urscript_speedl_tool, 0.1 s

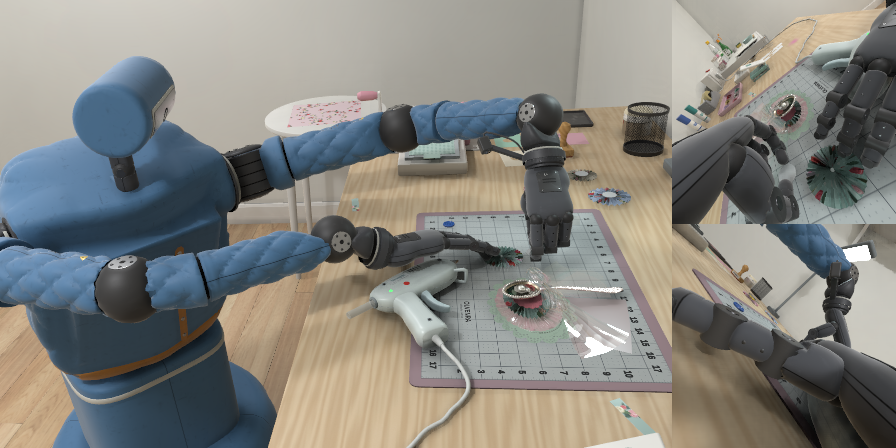R 130 576 886, 48 88 2, 83 -46 33, 96, tips 124 1 32, 32 128 111, 6 124 122, -21 133 108. L 276 534 883, 0 100 0, 5 0 100, 9, tips 18 -28 108, 25 -63 109, 6 -44 72, -13 -40 64. Camera 1316, -4 46 89, 100 9 0

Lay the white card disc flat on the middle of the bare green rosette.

speedl(in_tool([0.000, 0.000, 0.000, 0.00, 0.00, 0.00]), a=5) # right
rq_move(0) # right
set_thumb([0.000, 0.000, 0.000]) # right
set_index([0.000, 0.000, 0.000]) # right
set_middle([0.000, 0.019, -0.023]) # right
set_ring([0.000, 0.000, 0.000]) # right
speedl(in_tool([0.064, 0.036, -0.007, -0.02, 0.02, -0.51]), a=5) # left
rq_move(234) # left
set_thumb([0.000, 0.000, 0.000]) # left
set_index([0.000, 0.000, 0.000]) # left
set_middle([0.000, 0.000, 0.000]) # left
set_ring([0.000, 0.000, 0.000]) # left
